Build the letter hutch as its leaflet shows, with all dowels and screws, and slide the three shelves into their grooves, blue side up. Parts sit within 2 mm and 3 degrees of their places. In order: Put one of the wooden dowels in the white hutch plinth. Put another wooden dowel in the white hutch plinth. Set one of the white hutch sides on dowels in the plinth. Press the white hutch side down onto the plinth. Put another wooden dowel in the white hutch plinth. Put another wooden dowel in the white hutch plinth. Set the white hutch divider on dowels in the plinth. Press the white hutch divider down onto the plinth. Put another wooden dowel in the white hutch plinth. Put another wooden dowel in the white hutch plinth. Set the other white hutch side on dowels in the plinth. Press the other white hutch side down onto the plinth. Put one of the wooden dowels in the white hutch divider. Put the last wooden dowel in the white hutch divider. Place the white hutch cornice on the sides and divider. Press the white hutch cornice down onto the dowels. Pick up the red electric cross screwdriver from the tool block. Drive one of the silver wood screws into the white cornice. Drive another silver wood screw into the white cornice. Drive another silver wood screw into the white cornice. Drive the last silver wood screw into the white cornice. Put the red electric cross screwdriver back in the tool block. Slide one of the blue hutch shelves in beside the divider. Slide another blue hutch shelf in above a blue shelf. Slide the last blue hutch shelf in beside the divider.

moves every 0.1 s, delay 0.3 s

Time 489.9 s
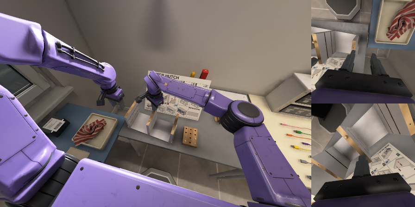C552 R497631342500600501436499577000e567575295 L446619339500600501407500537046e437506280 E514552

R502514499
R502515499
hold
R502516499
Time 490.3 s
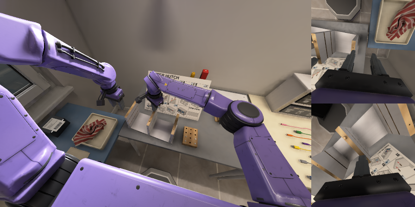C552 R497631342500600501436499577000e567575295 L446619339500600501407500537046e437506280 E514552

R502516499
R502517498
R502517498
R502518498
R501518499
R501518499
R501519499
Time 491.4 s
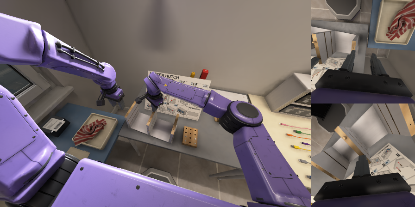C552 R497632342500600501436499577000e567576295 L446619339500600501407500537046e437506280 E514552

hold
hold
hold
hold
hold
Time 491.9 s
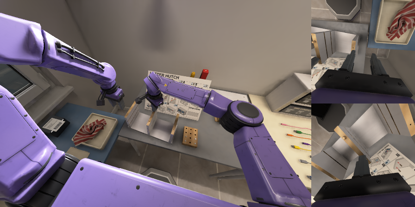C552 R497632341500600502436499577000e567575294 L446619339500600500407500537046e437506279 E514552

R500495500 L503501500500500500505
R501487500 L507501499500499500500
R504475500 L514500498500498499500
R510469498500502500514 L521498497500497499510
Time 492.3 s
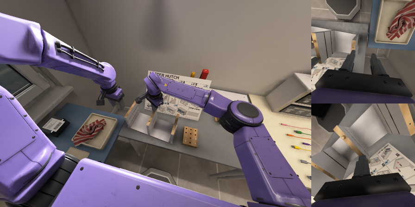C552 R497632342500600502436499577000e567575294 L446619339500600500407500537046e437506279 E514552

R524474496499506500511 L528498497499497498500
R539485494499510501512 L534499498499496498505
R550494493499512501500 L537499499499496498500
R554498493499513501518 L539499499500495498505
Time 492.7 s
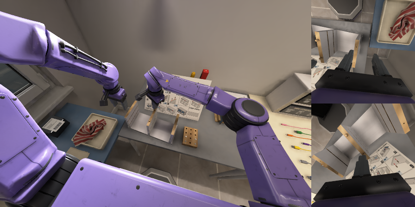C552 R499623341500600502437499578014e571569293 L452619338501600500406501535056e441506279 E514552

R554499492499513500500e546505483 L538499497500496498500
R553499492499513500510 L537500496500495498504
R552499492499513500500 L536500496499496498500
R553498493499513500510 L536500496499496497505
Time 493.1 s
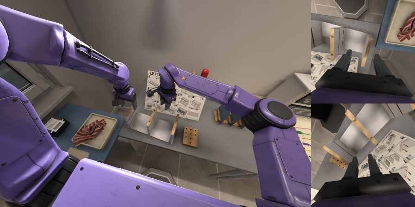C552 R517620339499600501450498587031e588569288 L465619337504600500404503529066e446506279 E514552

R553498493499513500500 L537499497499496497500
R552498492499513500510 L537499497500495497505
R551499491499513500500 L537499497500495498500
R551500491499513500511 L537498497500495498505
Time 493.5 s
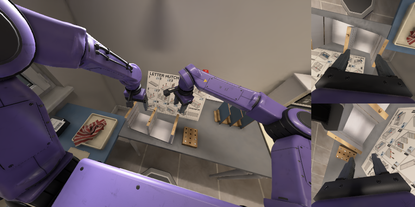C552 R536620336498600501465499594051e603571280 L479619336506600499403506524075e453508280 E514552

R552500491499513500500e528504470 L536498497499496498500
R553499491499513501510 L535498497499496497505
R553498491499513501500 L535499497499496497500e508506504
R552498492499513500509 L535499497500496498503e505505508
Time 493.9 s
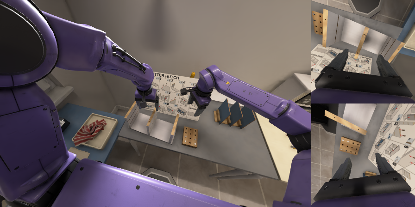C552 R555620333498600501481499598072e614571269 L493619335508600499402508518085e459509279 E514552

R550498493500512500500 L532500497500496498500e505506508
R547499494500511500503 L527501498500496498500e504505508
R537499495500509500500 L520500499e502504507
R526499496499507500500 L513500499e499503507
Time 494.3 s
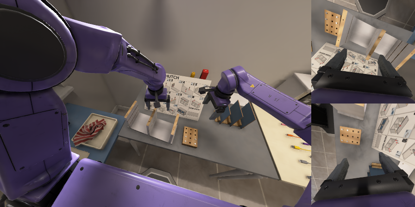C552 R573619330496600500496500600091e621571260 L504618334511599499401511513093e462511281 E514552

R513499498 L506499500500499499500
hold
hold
hold
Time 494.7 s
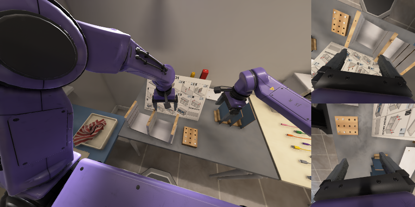C552 R588618328496600500509500600094e625571251 L513618333512599499401512510093e462512284 E514552

hold
hold
B501500494
B502500485
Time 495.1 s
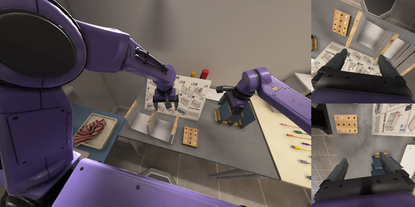C552 R589618327496600500509500600094e625571251 L513618333513599499401513509093e463512284 E514552

B502500473
B503500463
R502500499 L502500499 B505500452
L502500499500501500500 B506500444
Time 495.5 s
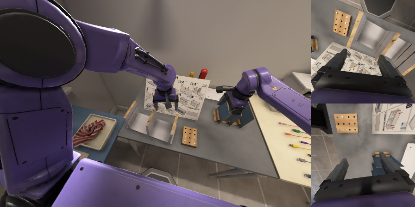C552 R589618327496600500509500600094e626571250 L514618333513599499401513509093e464512284 E514552

B506500436
R501500499 B507500430
B508499424
B508499421
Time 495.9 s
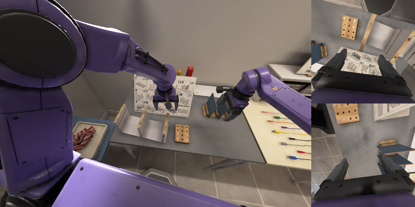C552 R589618327496600500509500600094e626571248 L514618333513599499401513510093e464512285 E514552

L501500500 B508499419
B508499419
B508499419
B508499422
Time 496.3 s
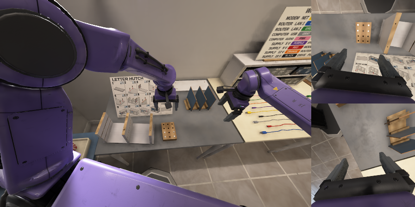C552 R589618327496600500509500600094e626571247 L514618333513599499401513510093e465512285 E514552

B508499427
B507500433
R499500500 L499500500 B506500439
B505500447
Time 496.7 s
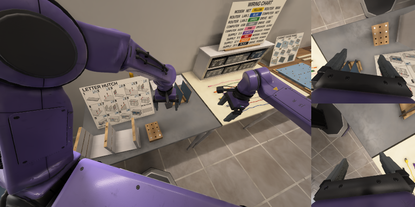C552 R589618327496600500509500600094e625571251 L514618333513599499401513510093e463512284 E514552

B504500456
B503500466
R498500501 L498500500 B503500477
B502500488
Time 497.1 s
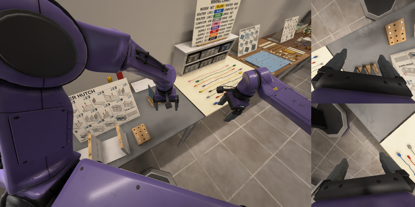C552 R589618327496600500509500600094e625571251 L514618333513599499401513510093e462512284 E514552

L498500501500499500500 B504500497
B512500500
B525500501
B537500500
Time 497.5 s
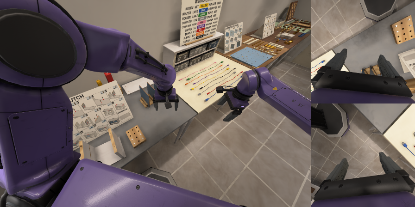C552 R589618327496600500509500600094e625571251 L513618333513599499401513510093e462512284 E514552

B548500500
R501502505 B557500500
B562500501
B565500500
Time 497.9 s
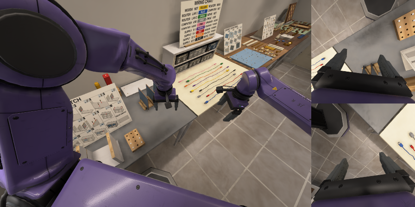C552 R589618328496600501509500600094e626571253 L514617334513599499401513509093e463512285 E514552

B565500500
B563500500
B558500500
B551500500
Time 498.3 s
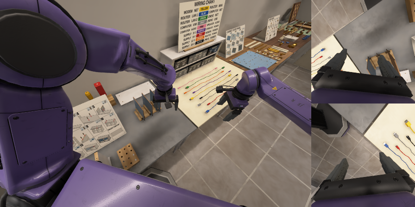C552 R589618328496600500509500600094e626571255 L513618333513599499401513509093e464512287 E514552

B541500500
B529500500
B517500500
B506500502
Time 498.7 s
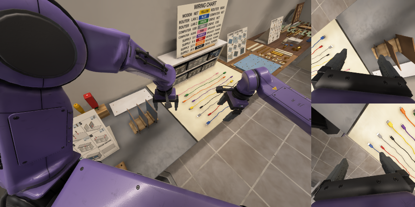C552 R589618327496600500509501600094e625571250 L513618333513599499401513509093e462512283 E514552

B502500510
B502500523
R498500501 L498500500 B504500537
B506500549
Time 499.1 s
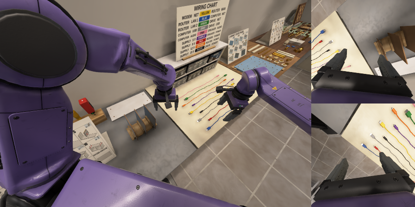C552 R589618327496600500509501600094e625571250 L513618333513599499401513509093e462512283 E514552

B508500560
L498500501 B509501568
R499499500 B510501574
B510501576
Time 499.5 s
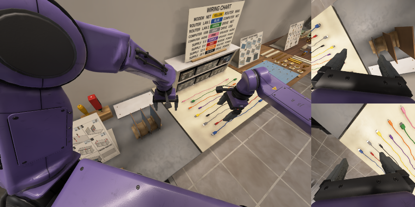C552 R588618328496600500509500600094e624571255 L513618333513599499401513509093e461512283 E514552

B510501577
R499500500 B510501576
B510501573
B509501567
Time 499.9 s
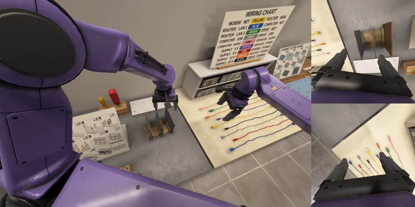C552 R588618328496600500509500600094e624571256 L513618333513599499401513509093e461512283 E514552

B508500559
B507500548
R501500499 B505500537
R502500498 B503500524
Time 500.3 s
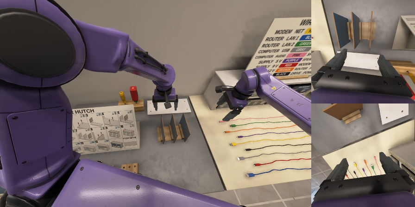C552 R588618328496600500509500600094e624571254 L513618333513599499401513509093e461512283 E514552

L501500499 B501500511
L502499499
hold
hold
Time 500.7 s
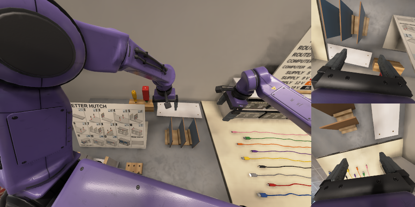C552 R588618328496600500509500600094e625571251 L513618333513599499401513509093e462512283 E514552

R500500500
hold
hold
L500500499
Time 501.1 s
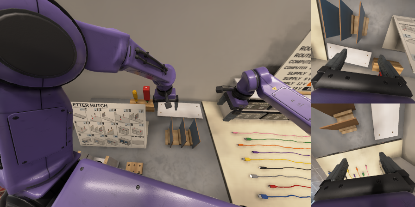C552 R588618328496600500509500600094e625571251 L513618333513599499401513509093e462512284 E514552

hold
hold
hold
E493496
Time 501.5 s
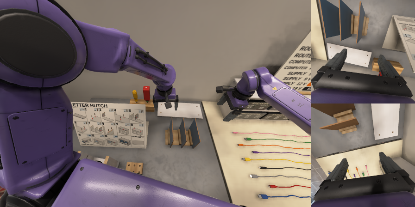C552 R589618328496600500509500600094e625571251 L513618333513599499401513509093e463512284 E514552

E472485
E445471
E427462
E431464
hold
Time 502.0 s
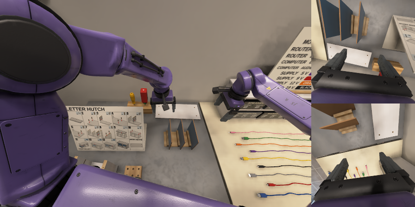C549 R580619335496600500500500600094e623572262 L504619334513599500401513500093e458513280 E509549

hold
hold
hold
hold
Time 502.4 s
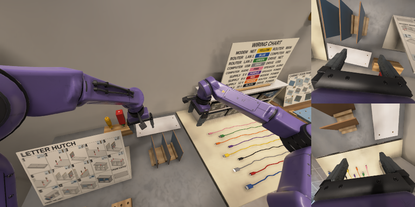C542 R553621349496600499477500597094e612574289 L480621331513599503404513477093e448515268 E496542

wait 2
R499503504 L499502504
R498506510 L497505509
R496512520 L495510520
R494516528 L493515529
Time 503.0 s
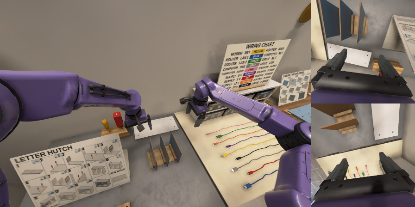C542 R552621350496600499476500597094e612574290 L479621331513599503404513476093e448516268 E495542

R492520533 L492519535
R491522535 L491521536
R492522536501499500500 L491521536
R492521537 L490520536501499500500
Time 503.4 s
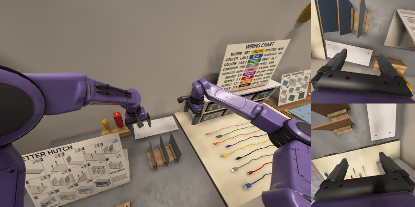C542 R551627359496600498476501597094e606576295 L477626340512599503404513476093e447521276 E495542

R492521537 L490520537
R491522536 L491522537
R492525532 L491525533
R493530526 L491529526
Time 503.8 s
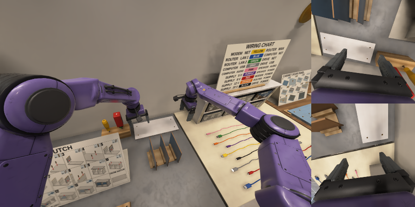C542 R548635373496600498475501597094e595578303 L474634354512599503404513476093e447532286 E495542

R496536518 L492534517
R498541511 L493539509
R499543507 L493542505
R499543505 L493542503
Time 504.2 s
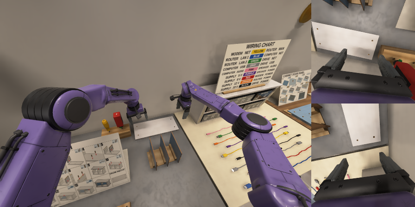C542 R545646383496600498475501597094e584583308 L471644364512599503404513475093e446544294 E495542

R498542504 L494541502
R498539503 L497537501
R499530502 L499529500
R501520501 L500519499
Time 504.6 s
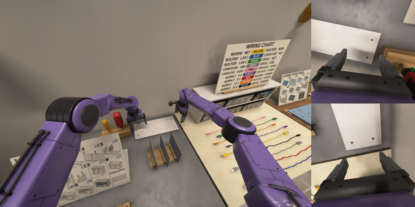C542 R545661385496600499475500597094e577590309 L468660366512599503404513475093e445555299 E495542

L500509500
R500504500
L500500500
hold
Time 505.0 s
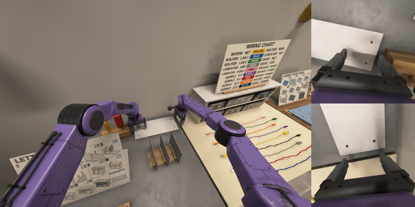C542 R545670386496600499475500597094e573595309 L468668365512599503404513475093e446561301 E495542

R500499500
hold
hold
hold
L500500500
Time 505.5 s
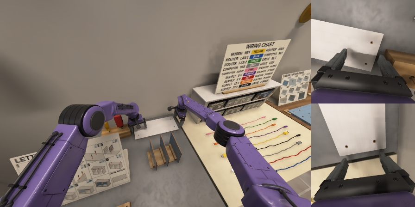C542 R545670386496600499475500597094e573595309 L468668366512599503404513475093e446561301 E495542

R500501500 L500501500
R499503500500500499500 L501503500
R499504499 L502504500
R498505499 L502505500
R499505499 L502505500
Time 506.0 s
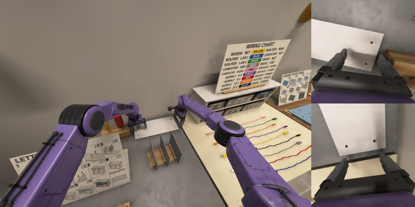C542 R545671386497600499475500597094e573595309 L468669366512599503404513476093e446561301 E495542

R499506500 L501505500
R499505500 L500505500
R500505500 L500505500
R500505500 L500505499
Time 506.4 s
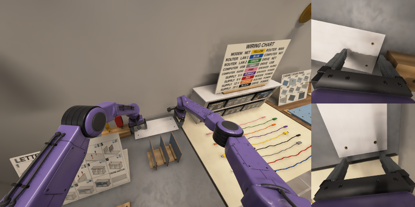C542 R544673386497600499475500597094e572596309 L469671366512599503404513476093e446563301 E495542

R500505500 L500505499
R499505500 L500505500
R500504500 L500504501
hold
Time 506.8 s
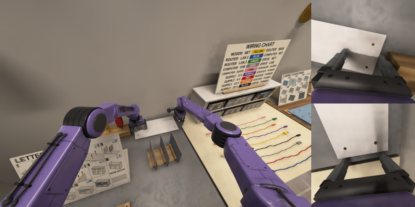C542 R544675386497600499475500597094e570597309 L469673366512599503404513476093e446564301 E495542

L499501500
hold
hold
L500500500
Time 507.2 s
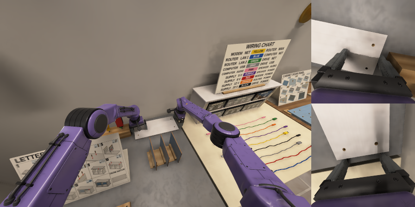C542 R544676386497600499475500597094e570597309 L469674366512599503404513476093e446565302 E495542

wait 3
R498500499 L501500500
R497500499 L502500500
hold
L501500500
hold
hold
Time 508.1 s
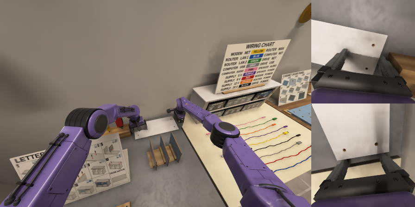C542 R544676386497600499475500597094e570597309 L469674366512599503404513476093e447566302 E495542

R498500499 L502499500
R496500499 L504500501
R494500498 L506500501
R493499498 L507499502
hold
R492499498 L507499501500500498500
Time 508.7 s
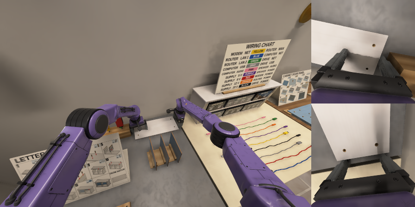C542 R544676386498600500475500597094e570597309 L469674366511599503404512475094e447566302 E495542

L507499501
hold
hold
hold
R491499498 L508498501
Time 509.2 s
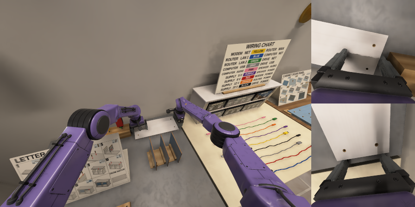C542 R544676386499600500475500597094e570597309 L469674366510599503404511475094e448567301 E495542

R491498497 L508497501
R491497497 L509496501
R490495497 L509494501
R490494498 L508493501
R490493498 L508492501
R490493497 L508493501
R490493497 L508493502
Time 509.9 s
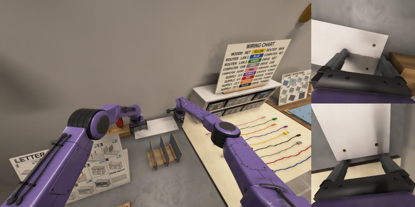C542 R544675385500600500475500597094e570597309 L469673366510599502404510475094e448566301 E495542

R490494498 L508494502
R490494498 L508494501
hold
hold
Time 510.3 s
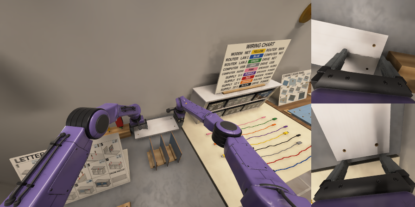C542 R544673385500600500476500597094e571596309 L469672366510599502404511476094e448565301 E495542

L509498501
hold
hold
R489498497
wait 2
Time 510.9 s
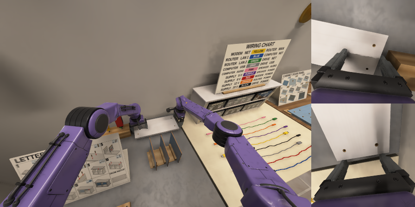C542 R544673385500600500476500597094e571595309 L469671366510599502404511476094e448564301 E495542

R490496496 L508495501
R490492496 L509492501
R491485496 L509485500
R492477496 L510477500
R492470497500499503500 L510470499
R493467496 L511467499
